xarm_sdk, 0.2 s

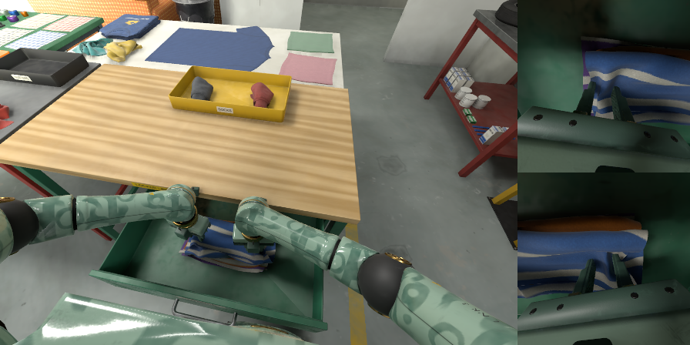R 362 67 723, 0 0 -100, 15 -99 0, 31. L 367 259 721, 0 0 -100, -18 -98 0, 31. Base. Head 10 52. Camera 127 13 1406, 61 11 -79, 17 -99 0
right.set_servo_cartesian([362.4, 67.5, 722.6, 179.8, 0.0, 8.5])
right.set_gripper_position(238)
left.set_servo_cartesian([367.2, 258.8, 721.0, -179.9, -0.2, -10.5])
left.set_gripper_position(236)
base.move(0.0, 0.0, 0.0)
head.move(9.9, 52.0)

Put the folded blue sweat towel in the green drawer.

right.set_servo_cartesian([362.6, 65.5, 722.2, 179.8, 0.1, 8.4])
right.set_gripper_position(338)
left.set_servo_cartesian([367.3, 260.5, 721.0, -179.8, -0.1, -10.5])
left.set_gripper_position(333)
base.move(0.0, -0.1, 0.0)
